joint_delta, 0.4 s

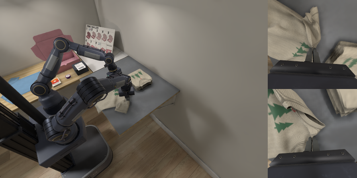R joints 8 42 17 91 -35 52 -31, 528 -173 815, 5 9 -99, 85 -53 0, 3. L joints -15 52 13 74 -23 60 -50, 547 -12 860, 1 -18 -98, 100 9 0, 3. Torso joints 430. Base. Camera 225 -729 1582, 38 57 -73, 79 -61 -7

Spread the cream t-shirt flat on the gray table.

R517484534484513546409498 L499493506496495518476497 B500500500
